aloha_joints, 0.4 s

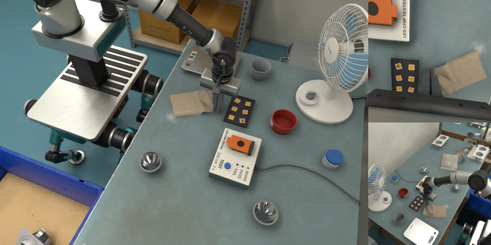R joints -75 65 21 67 -24 53 104, 55 629 24, 0 0 -100, -6 -100 0, 2. Torso joints 186. Camera 702 757 890, -52 -21 -83, -37 93 -1
[-1.317, 1.126, 0.369, 1.164, -0.418, 0.923, 1.808, 0.01, 0.186]

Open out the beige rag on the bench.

[-1.290, 1.128, 0.331, 1.141, -0.373, 0.929, 1.914, 0.00, 0.186]
